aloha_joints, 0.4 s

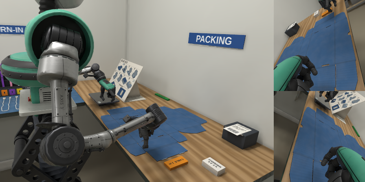R joints -16 34 2 115 70 -75 -63, 322 -210 55, 2 8 -100, 31 95 9, 38, tips 16 10 115, 15 82 113, 6 43 74, -10 40 66, -21 39 59. L joints -17 33 10 120 68 -77 -54, 331 239 91, 2 -6 -100, -46 89 -7, 37, tips 15 -10 114, 15 -80 112, 6 -44 74, -10 -40 66, -22 -39 60. Torso joints 371. Base. Camera -76 -847 524, 47 83 -30, 88 -48 4
[-0.303, 0.580, 0.169, 2.095, 1.191, -1.345, -0.944, 0.38, 0.015, -0.010, 0.114, 0.015, -0.080, 0.112, 0.006, -0.044, 0.074, -0.010, -0.040, 0.066, -0.022, -0.039, 0.060, -0.275, 0.589, 0.036, 2.016, 1.215, -1.300, -1.094, 0.39, 0.016, 0.010, 0.115, 0.015, 0.082, 0.113, 0.006, 0.043, 0.074, -0.010, 0.040, 0.066, -0.021, 0.039, 0.059, 0.371, 0.000, 0.000, 0.000]

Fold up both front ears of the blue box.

[-0.267, 0.553, 0.034, 2.012, 1.182, -1.323, -1.107, 0.26, 0.016, -0.018, 0.108, 0.016, -0.075, 0.107, 0.006, -0.044, 0.073, -0.010, -0.041, 0.066, -0.021, -0.039, 0.059, -0.284, 0.589, 0.042, 2.005, 1.220, -1.294, -1.112, 0.28, 0.016, 0.017, 0.108, 0.016, 0.076, 0.108, 0.006, 0.043, 0.073, -0.010, 0.040, 0.066, -0.021, 0.039, 0.059, 0.371, 0.000, 0.000, 0.000]
